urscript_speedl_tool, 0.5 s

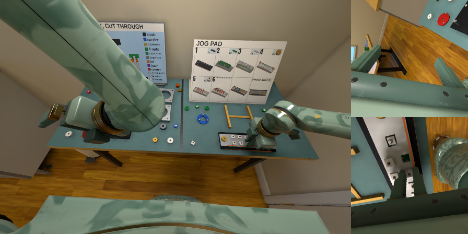R 318 513 212, 0 100 1, -6 1 -100, 14. L -232 265 145, -85 53 7, 53 83 17, 110. Base. Camera 1312, 0 83 56, 100 0 0

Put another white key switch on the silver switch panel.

speedl(in_tool([0.001, -0.001, -0.012, 0.00, 0.00, 0.00]), a=5) # right
rq_move(187) # right
speedl(in_tool([0.000, 0.000, 0.000, 0.00, 0.00, 0.00]), a=5) # left
rq_move(0) # left
set_base([0.000, 0.000, 0.000])
